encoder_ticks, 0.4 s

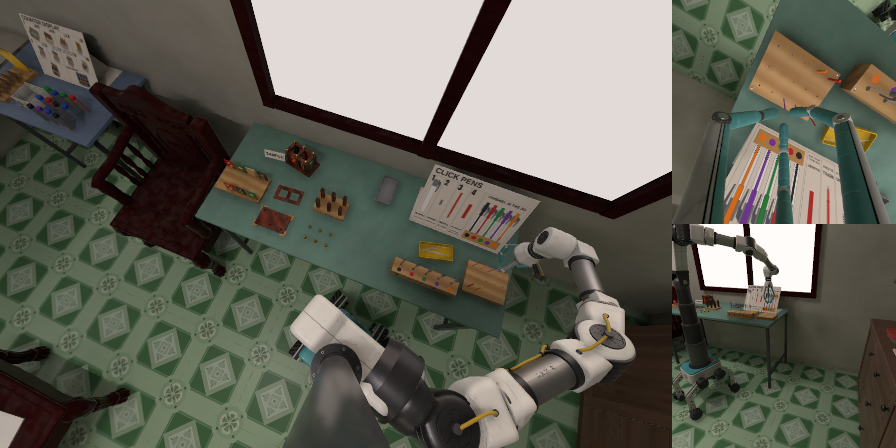R joints 82 37 -120 52 -72 60 85, 639 -317 908, -1 0 -100, -29 96 1, 20, tips 0 -16 199, 14 8 200, -14 8 200. Torso joints 543. Base. Head 39 69. Camera 20 25 2042, 28 23 -93, 63 -78 -1
2984,2468,687,2637,1225,2730,3010,20,0,-16,199,14,8,200,-14,8,200,543,0,0,2048,2493,2830

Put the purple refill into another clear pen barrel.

2972,2463,687,2627,1223,2718,3009,20,0,-16,199,14,7,200,-14,8,200,543,0,0,2048,2493,2830
